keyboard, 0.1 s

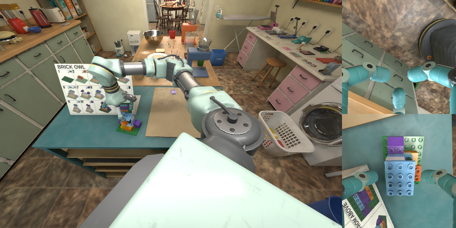R -247 454 389, 0 100 0, -70 0 -71, 114, tips 0 -42 147, 38 22 147, -95 55 129. L -521 341 -223, 0 100 0, 41 0 91, 27, tips 0 22 133, 18 -11 133, -18 -10 133. Base. Head -54 50. Camera 1434, 0 77 64, 100 0 0

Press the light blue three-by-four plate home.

R> x7 thumb 0 7 0 index -3 -2 2 L> x1
